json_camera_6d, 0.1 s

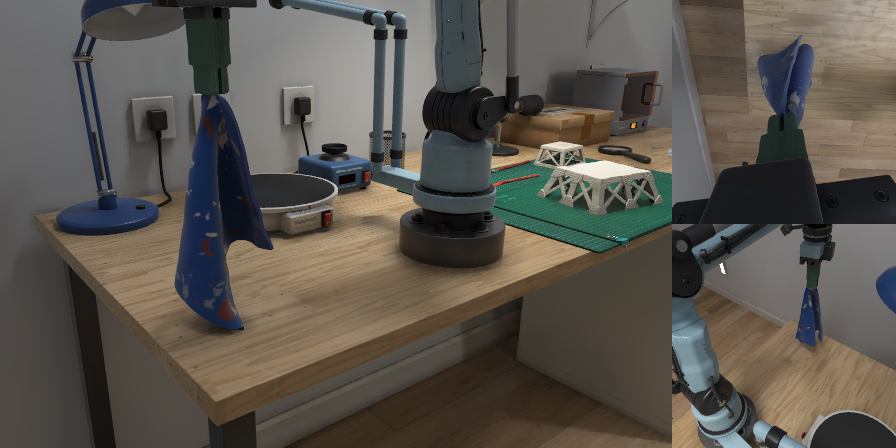R -130 -147 627, 0 95 32, 62 -25 74, 3. Camera 1084, 0 -95 -32
{"arm": {"position": [-0.130, -0.147, 0.627], "rotation": [-0.786, -0.196, 0.587, 0.619, -0.251, 0.745], "gripper": 0.003}}

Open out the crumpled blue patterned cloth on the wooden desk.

{"arm": {"position": [-0.135, -0.152, 0.627], "rotation": [-0.767, -0.205, 0.609, 0.642, -0.248, 0.726], "gripper": 0.001}}
